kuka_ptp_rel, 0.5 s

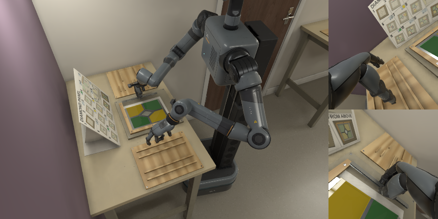R joints 24 25 -49 101 14 -114 128, 495 -133 41, -4 18 -98, 22 -96 -18, 6, tips 17 36 123, 25 59 124, 6 58 124, -14 43 57. L joints -13 49 -23 137 7 -76 57, 436 260 113, 0 0 -100, -98 -20 0, 96, tips 17 10 122, 29 -103 125, 6 -103 124, -13 -40 67. Torso joints 799. Base. Camera 539 942 1061, -12 -67 -73, -98 18 0

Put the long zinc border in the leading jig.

R: PTP_REL {A1 -0.07, A2 -0.20, A3 0.27, A4 -0.18, A5 0.35, A6 0.08, A7 -0.13}
R: GRIP(0.0)
L: PTP_REL {A1 -0.05, A2 0.02, A3 0.05, A4 0.01, A5 0.02, A6 0.04, A7 -0.01}
L: GRIP(95.7)
